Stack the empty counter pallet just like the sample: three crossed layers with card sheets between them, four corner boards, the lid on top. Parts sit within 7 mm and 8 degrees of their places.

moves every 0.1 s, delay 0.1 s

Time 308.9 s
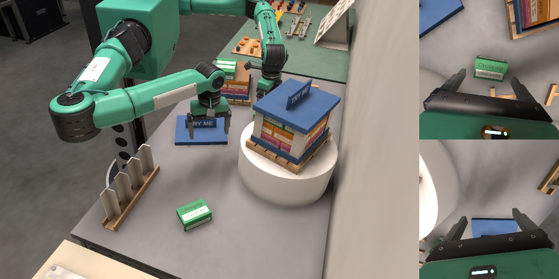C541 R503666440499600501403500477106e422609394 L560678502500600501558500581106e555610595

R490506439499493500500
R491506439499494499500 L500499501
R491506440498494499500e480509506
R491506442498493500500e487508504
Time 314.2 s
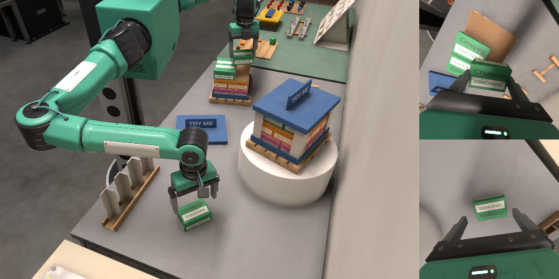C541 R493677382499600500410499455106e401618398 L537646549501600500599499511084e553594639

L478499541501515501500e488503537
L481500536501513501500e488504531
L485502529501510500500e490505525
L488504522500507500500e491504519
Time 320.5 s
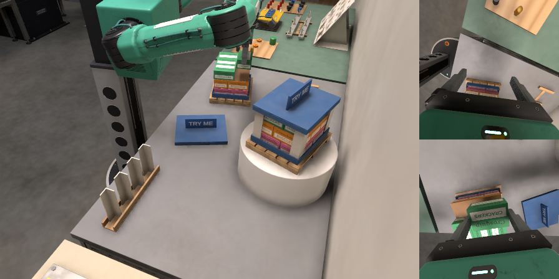C541 R541645541499600499483499401085e515578453 L541652610500600499599500485104e513607699

hold
hold
hold
hold
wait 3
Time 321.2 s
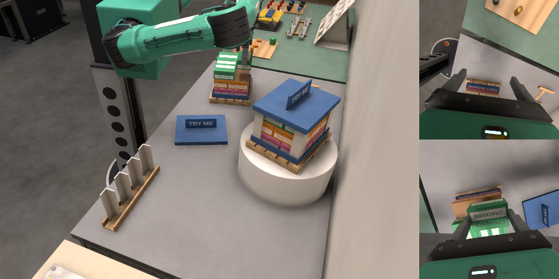C541 R541646541500600500483500401085e516578453 L541651610500600499599500485104e513607699

R498500498 L498499498
R498500497 L498498497
hold
L499499499
hold
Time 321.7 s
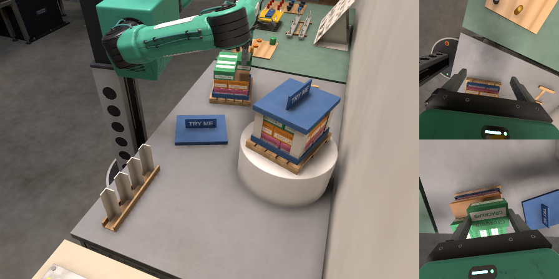C541 R541646541500600500483500401085e515578452 L541651609500600499599500485104e513607699

hold
R499502500
R498507501500499500500
R498515501
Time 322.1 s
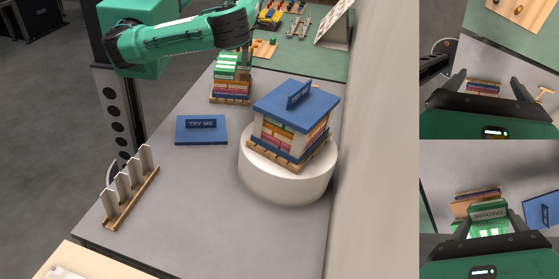C541 R541647541500600500483500401085e516579452 L541651609500600499599500485104e513607699

R499523500
R498523499
R497517499
R496510499
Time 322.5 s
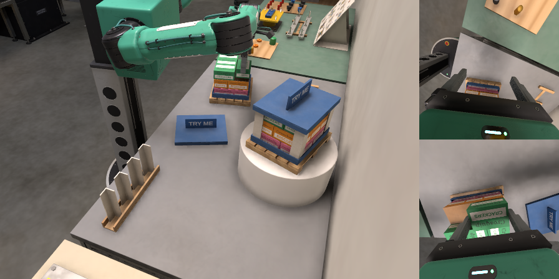C541 R541656541499600499484499401085e518583453 L541651609500600499599500485104e513607699

R497506500
R498503500
hold
hold
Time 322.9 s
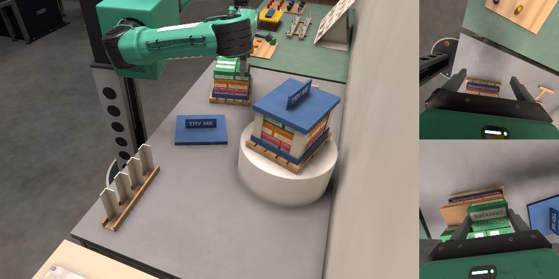C541 R540659541500600499484499401085e518585453 L541651609500600499599500485104e513607699

R499500499500500500519
hold
hold
R498499500
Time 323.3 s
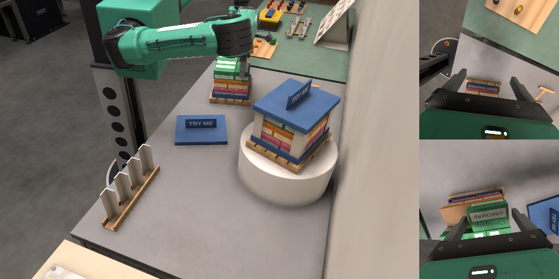C541 R540659541500600499484499401104e518585453 L541651609500600499599500485104e513607699

R498496500 L499496499
R499487499e498492501 L499486499
R499479499500501500500 L498478499
R499476499 L498477499
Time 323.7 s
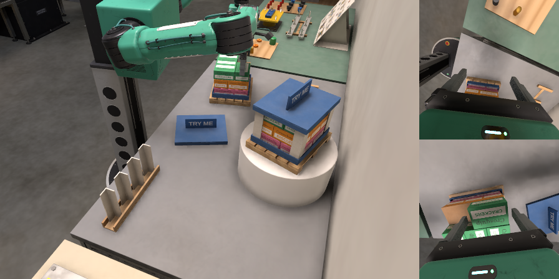C541 R540656541500600499484499401104e518584453 L541648609500600499599500485104e513606698

R499480499 L498481499
R499489499 L499489499
R499497499
L499499500
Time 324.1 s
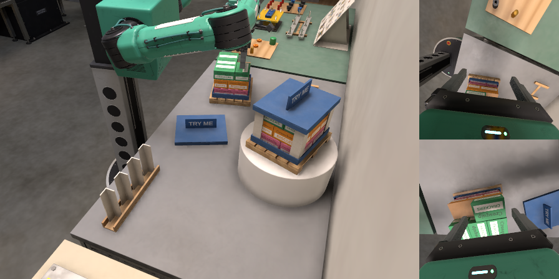C541 R540649541500600499483499401104e516580453 L540641609500600499599500485104e514604698

hold
L499499499501499500500 B500499499
L499499499 B499494497
L499499499500500500500 B497485493
B494475488
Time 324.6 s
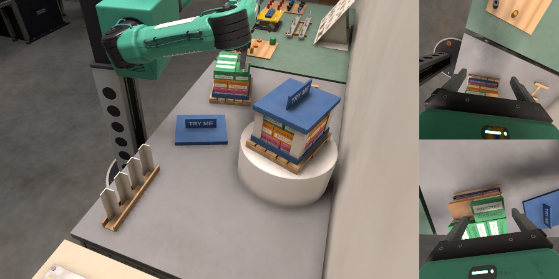C541 R540649540500600499483499402104e516580452 L541642608500600499599500485104e515603696

B492467483
B490459479
B488451476
B486445473
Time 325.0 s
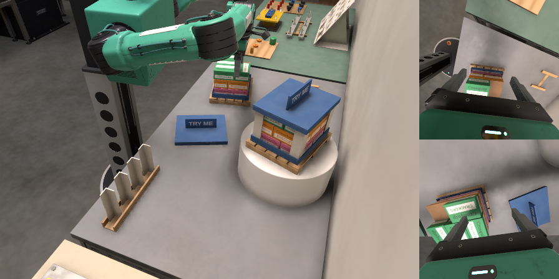C541 R532649521500600499478499403104e504580434 L536641589500600499598500480104e515603679

B485440470
B484437468
B483435467
B483434467
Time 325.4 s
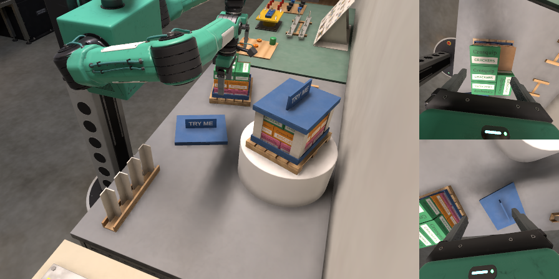C541 R516649489500600499469499405104e480580404 L527641556500600499596500471104e513603647

L498499500 B483435467
B484437468
B485440469
B486444472
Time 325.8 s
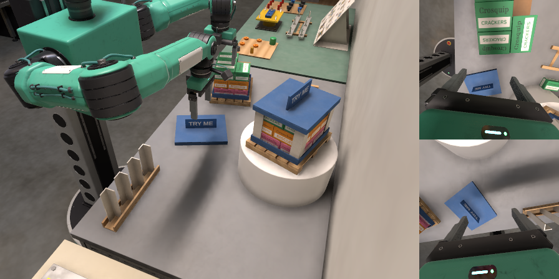C541 R495649454500600499460499408104e451580374 L512641520500600499592500462104e508604612

B487450475
B489457479
B491465482
B494474486
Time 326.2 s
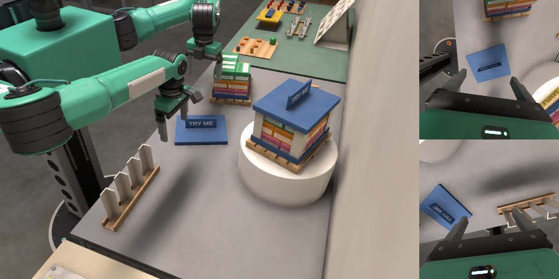C541 R476649428500600500453499412104e426580352 L498641493500600499589500455104e501604585

B496483491
B498492496
hold
hold
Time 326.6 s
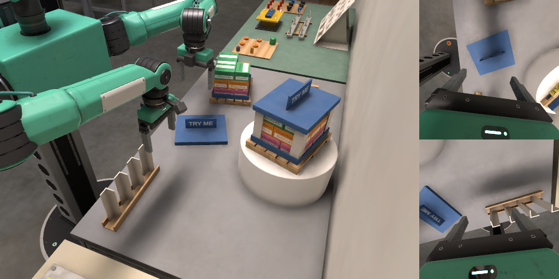C541 R469649419500600500450499413104e416580345 L492641483500600500588500452104e498604575

hold
hold
hold
L507492500500500500503
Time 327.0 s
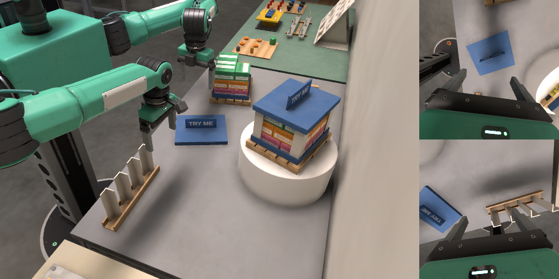C541 R469649420499600499450499413104e416580345 L493641483500600499588500452104e498604575

L519487502
L534496503498499501500
L547508503497498501500
L554515503497498501500
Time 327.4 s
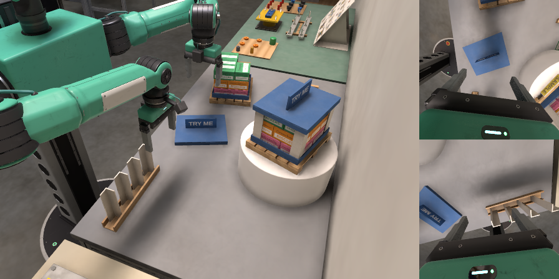C541 R469649420500600499450499413104e416580345 L501639484499600498588500453106e497604576

L556517503497498501500
L557519501496498501500e504506495
L557519498496498501500e508505489
L557519495496499501500e512505483
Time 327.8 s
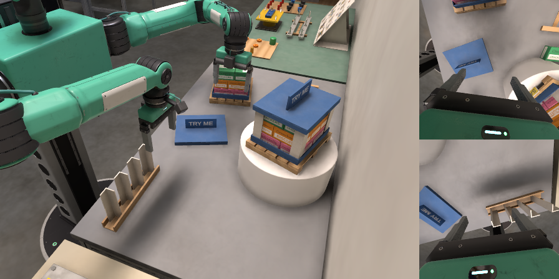C541 R469649420499600499450499413104e416580345 L526647485496600493590501455107e498608576

L557519492496499500500e515504477
L556520488497498500500
L556519484497498500500
L555519480496498500500
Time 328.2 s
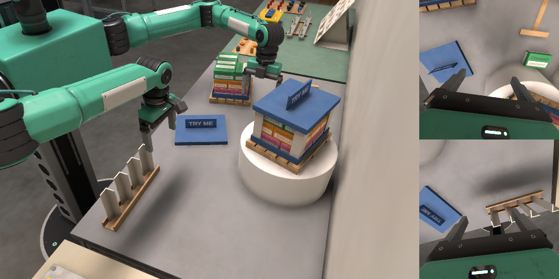C541 R469649420499600499450499413104e416580345 L552656482494599488590501457107e504610567

L553519478496498500500
L549518477496498500500e519507451
L546517478497498500500e516505448
L539515481497498500500
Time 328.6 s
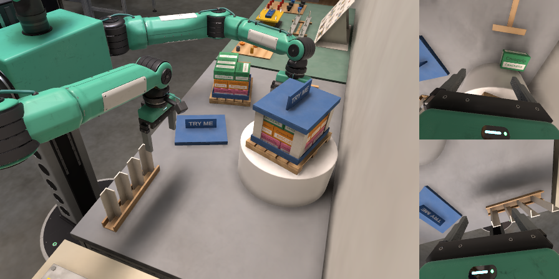C541 R469649420499600499450499413104e416580345 L575665474492598482592501460107e512613548

L532514484
L523513488498499499500
L515512491
L507508495
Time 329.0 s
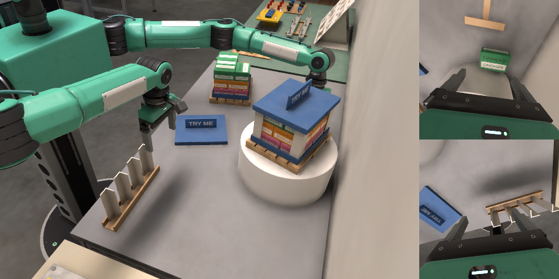C541 R469649420499600499450499413104e416580345 L590671467491597479592500462107e516616530

L501504498
hold
hold
L498498499500500500500
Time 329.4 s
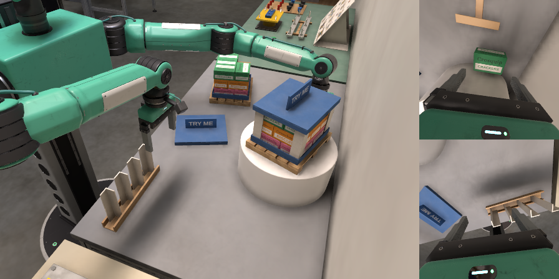C541 R469649420499600499450499413104e416580345 L592675466492597479592499462107e516618526

hold
L498500500500500500495
L499505503
L499512506500499500500
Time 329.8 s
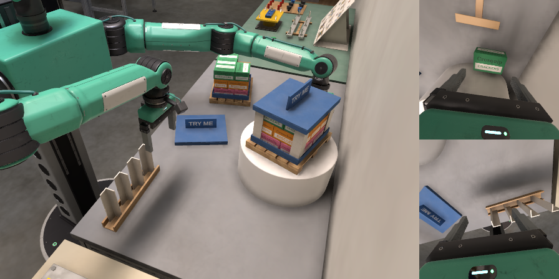C541 R469649420499600499450499413104e416580345 L592675466492597479592500462107e516618526

L499518505
L498520502
L498516500
L498512500
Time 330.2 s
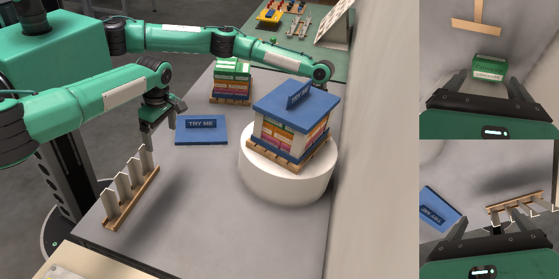C541 R469649420499600499450499413104e416580345 L593682468491597479593500463102e516621526

L498505500
hold
hold
hold
hold
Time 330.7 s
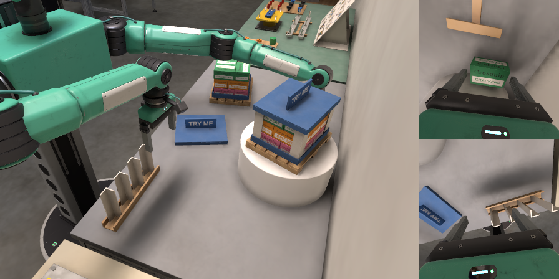C541 R469649420499600499450499413104e416580345 L593686468492597479593500462102e516623526

hold
hold
hold
L498499500
hold
hold
hold
L498499500500500500477
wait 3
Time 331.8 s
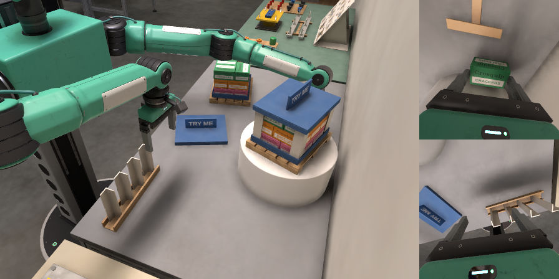C541 R469649420499600499450499413104e416580345 L593686468491597479593500462086e516623526

L499494502
L500487506
L500477507500500500492e501487500
L499468504
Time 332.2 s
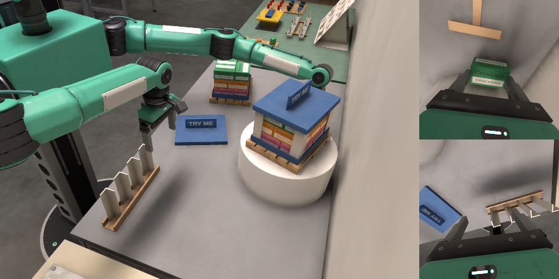C541 R469649420499600499450499413104e416580345 L593684469491597479593500462085e516622527

L496461507500505500500
L492456517500512500500
L488456530500517500500
L483462542500520500500
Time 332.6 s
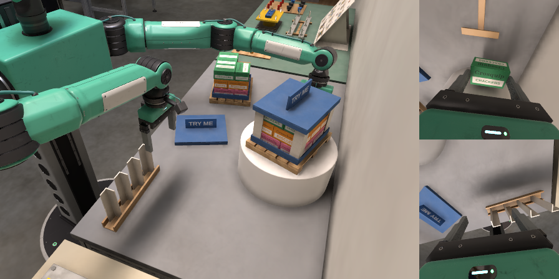C541 R469649420499600499450499413104e416580345 L592668474490597479589500455085e516615531

L481471551499521500500
L480479555499521500500e487491541
L479485556500520500500
L479487556500520500500
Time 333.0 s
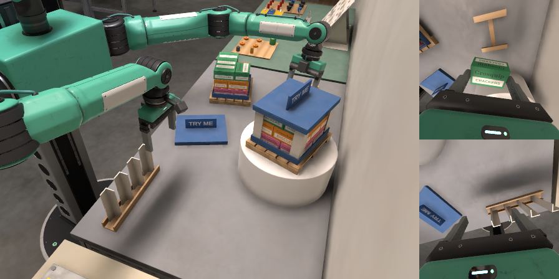C541 R469649420499600499450499413104e416580345 L585656495485597483571499430085e511610550

L478488557500521500500
L478489557500521500500
L477489556500520500500
L475488555500520500500
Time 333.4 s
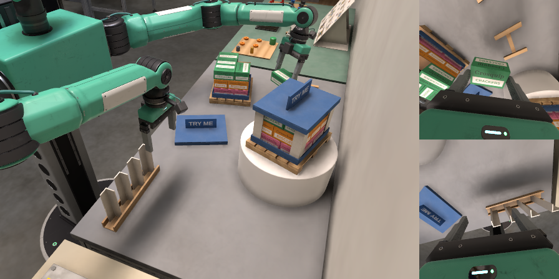C541 R469649420499600499450499413104e416580345 L577651520480597489546499411085e504609567

L473488554500520500500e477497532
L471489552500520500500e474497532
L467489548500520500500
L465490542501518500500
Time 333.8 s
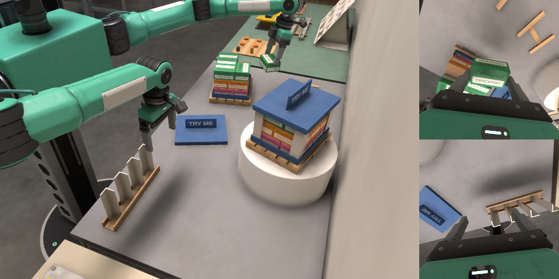C541 R469649420499600499450499413104e416580345 L566646544478597495517499401085e492608583

L465491534501516500500
L467493526500514500500
L473496519500511500500
L480500514500508501500
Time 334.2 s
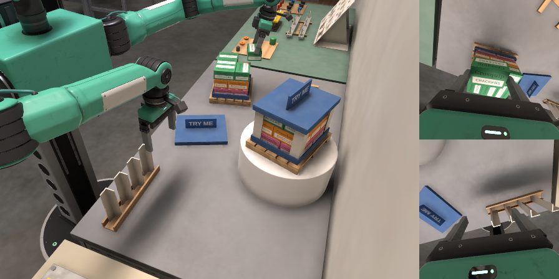C541 R469649420499600499450499413104e416580345 L552643560478598501492499400085e479610596

L487503509500504501500
L494503503
L497502500500500500500
hold
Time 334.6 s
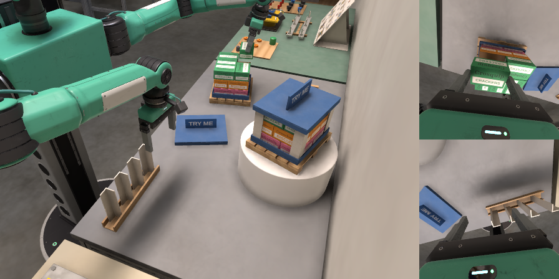C541 R469649420499600499450499413104e416580345 L546644564478597503484499401085e474611600

hold
L499499500
hold
hold
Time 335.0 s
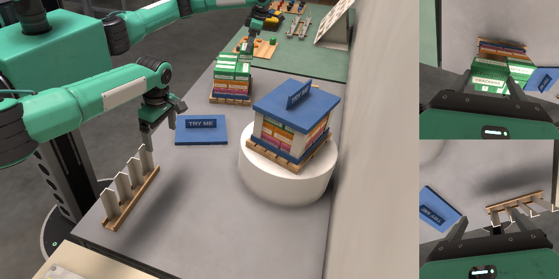C541 R469649420499600499450499413104e416580345 L546645564478597503484499401085e474611600

hold
L497502499501500500500
L496508499502499501500
L497514500
L498516500500500500500
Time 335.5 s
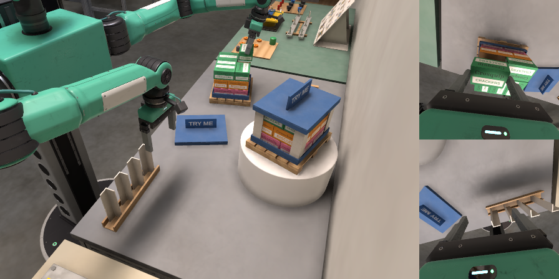C541 R469649420499600499450499413104e416580345 L545647564477597504485500401085e474611600

L497515499
L495512498
L495508497
L496504498
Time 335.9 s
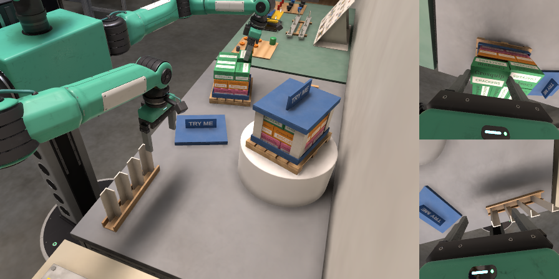C541 R469649420499600499450499413104e416580345 L545654564477597504485500401085e473611601

L498501499
hold
hold
L499499500500500500519
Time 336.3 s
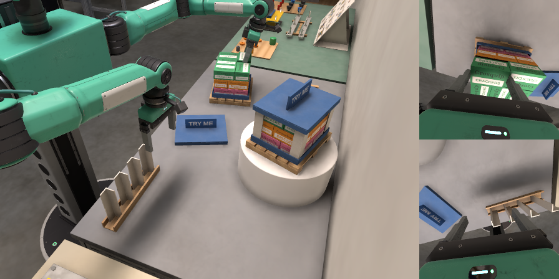C541 R469649420499600499450499413104e416580345 L544656563477597504485500401085e472611601

hold
hold
hold
R498499498 L497497499
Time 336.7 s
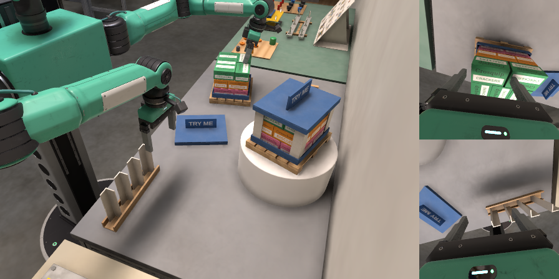C541 R469649420499600499450499413104e416580345 L544656563477597504485500401104e472611601

R494496488 L493489493500499499500
R490492475 L487482483500497499500
R485491462 L477484468501493499500
R482492453 L469491455501489498500
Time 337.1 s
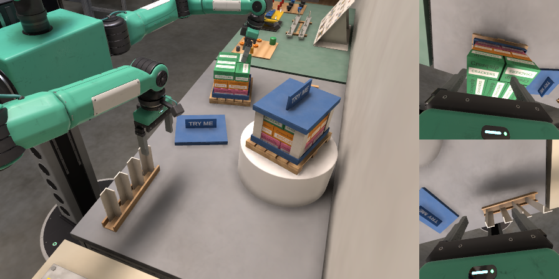C541 R466647412500600499450499413104e412580341 L541651558478597503488500401104e472611602

R481492449e458500471 L465497449500486497500
R480492448 L464500448499485497500
R480492449499500500500 L463501449500485498500
R481492450499501499500 L463501448500485498500
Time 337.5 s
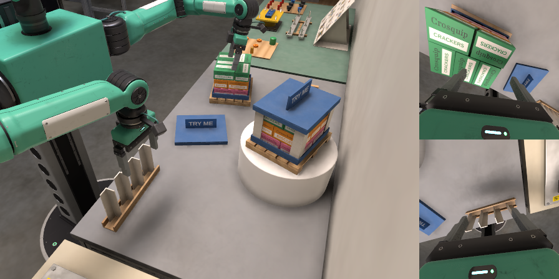C541 R458644390500600500450500413104e393581328 L526650536482598499509501400104e470611603

R483493454e460505483 L464501447500485498500
R485494459e466503488 L463501447500485498500
R488495467 L464501448500485497500
R490496474 L464502448500485497500
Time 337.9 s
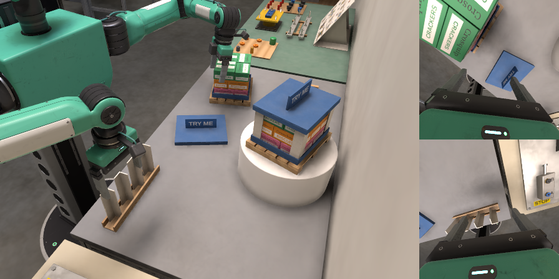C541 R451641371500600499450500414104e375583320 L510651514486599496532501405104e475611599

R494497485e490503497 L464502448500485498500e532493474
R497499495 L464501448501485498500
L465500448501485498500
L465502448501485498500
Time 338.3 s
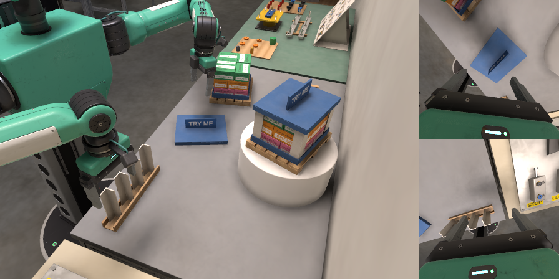C541 R449641365500600499449499414104e369585318 L494652491491600495552500415104e488609588

L464501448501485498500e541490444
L463501448501485498500e539488436
L464501448501485498500e535487429
L464501448501485498500
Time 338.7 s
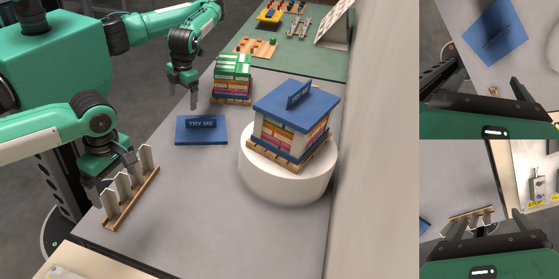C541 R449641365500600499449499414104e369585318 L479653468496600496570500429104e505604564

L464500448501485498500
L464501449501486498500
L466501451501486499500e507489422
L468502455501487499500e500489428
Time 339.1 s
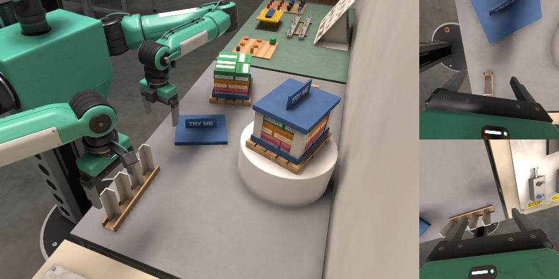C541 R449641365500600499449499414104e369585318 L463653446499600498584499446104e515599529

L473502461501489499500
L477503468501491499500
L483505477500493500500
L488507484500495500500
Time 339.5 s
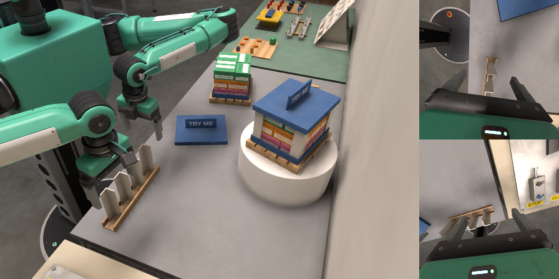C541 R449641365500600499449499414104e369585318 L451655430501600500592499460104e514595501

L494506492
L498504498
L500502501
hold
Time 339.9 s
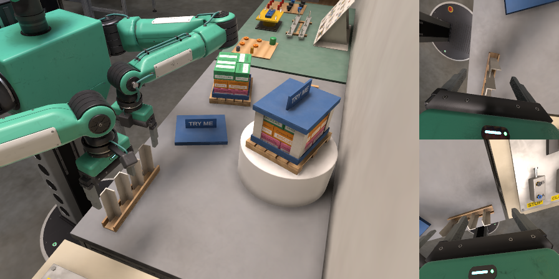C541 R449641365500600499449499414104e369585318 L449658426501600501593499463104e512597494

hold
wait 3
R500498502 L500500503
R500498503
L500500502
